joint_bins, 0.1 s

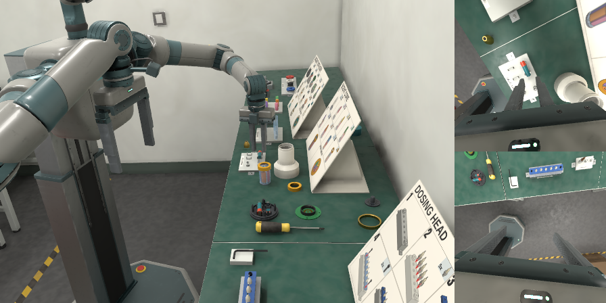R joints 86 61 -54 132 -69 115 -105, 413 -318 377, 0 0 -100, 0 -100 0, 128. L joints 52 65 -68 119 70 -85 140, 477 375 65, 0 0 -100, 100 -2 0, 30. Torso joints 766. Base. Camera 963 -1026 780, -37 82 -44, 93 37 -9

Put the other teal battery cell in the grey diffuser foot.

128 128 128 128 128 128 128 255 126 130 129 127 128 130 135 60 128 128 128 128
